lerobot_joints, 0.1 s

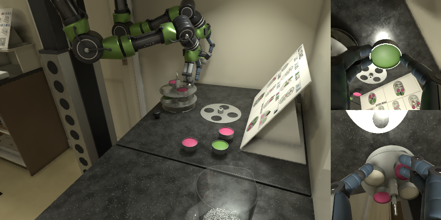R joints -34 11 90 29 -73 133, 468 101 1000, 0 0 -100, -18 -98 0, 42, tips 0 -30 145, 12 29 146, -12 29 147. L joints 9 -10 121 -21 -76 -142, 450 307 1049, 7 -6 -100, 69 73 1, 45, tips 0 32 146, 12 -30 146, -12 -30 146. Torso joints 816. Base. Camera 771 -762 1353, -41 78 -48, 90 43 -7
{"right_j1.pos": -33.8, "right_j2.pos": 10.6, "right_j3.pos": 90.3, "right_j4.pos": 29.0, "right_j5.pos": -72.6, "right_j6.pos": 132.7, "right_grip.pos": 33, "right_thumb_x.pos": 0.0, "right_thumb_y.pos": -30.0, "right_thumb_z.pos": 145.2, "right_index_x.pos": 11.5, "right_index_y.pos": 29.1, "right_index_z.pos": 146.1, "right_middle_x.pos": -11.5, "right_middle_y.pos": 29.2, "right_middle_z.pos": 146.6, "left_j1.pos": 8.8, "left_j2.pos": -9.8, "left_j3.pos": 121.2, "left_j4.pos": -20.6, "left_j5.pos": -75.8, "left_j6.pos": -141.7, "left_grip.pos": 36, "left_thumb_x.pos": 0.0, "left_thumb_y.pos": 32.1, "left_thumb_z.pos": 145.5, "left_index_x.pos": 11.5, "left_index_y.pos": -29.8, "left_index_z.pos": 146.2, "left_middle_x.pos": -11.5, "left_middle_y.pos": -30.1, "left_middle_z.pos": 146.5, "t1.pos": 815.9, "forward.pos": 0.0, "left.pos": 0.0, "turn_left.pos": 0.0}

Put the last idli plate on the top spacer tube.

{"right_j1.pos": -31.5, "right_j2.pos": 14.9, "right_j3.pos": 83.4, "right_j4.pos": 25.4, "right_j5.pos": -66.8, "right_j6.pos": 138.6, "right_grip.pos": 34, "right_thumb_x.pos": 0.0, "right_thumb_y.pos": -29.4, "right_thumb_z.pos": 145.2, "right_index_x.pos": 11.5, "right_index_y.pos": 29.2, "right_index_z.pos": 146.1, "right_middle_x.pos": -11.5, "right_middle_y.pos": 29.5, "right_middle_z.pos": 145.9, "left_j1.pos": 8.8, "left_j2.pos": -9.8, "left_j3.pos": 121.2, "left_j4.pos": -20.6, "left_j5.pos": -75.9, "left_j6.pos": -141.7, "left_grip.pos": 24, "left_thumb_x.pos": 0.0, "left_thumb_y.pos": 21.3, "left_thumb_z.pos": 143.6, "left_index_x.pos": 11.5, "left_index_y.pos": -20.6, "left_index_z.pos": 144.2, "left_middle_x.pos": -11.5, "left_middle_y.pos": -20.0, "left_middle_z.pos": 144.5, "t1.pos": 815.9, "forward.pos": 0.1, "left.pos": 0.1, "turn_left.pos": 0.0}
